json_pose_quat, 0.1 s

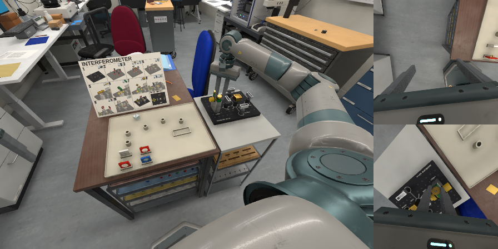R 573 -506 873, 0 0 -100, 88 47 -1, 25. L 561 330 937, 0 0 -100, -1 -100 0, 128. Camera 123 -41 1339, 58 -34 -74, -50 -86 0
{"right": {"position": [0.573, -0.506, 0.873], "rotation": [0.001, -0.516, -0.856, 0.003], "gripper": 0.025}, "left": {"position": [0.561, 0.330, 0.937], "rotation": [0.000, -1.000, 0.003, 0.000], "gripper": 0.128}}

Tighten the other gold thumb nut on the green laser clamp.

{"right": {"position": [0.574, -0.505, 0.873], "rotation": [0.002, -0.689, -0.724, 0.003], "gripper": 0.022}}
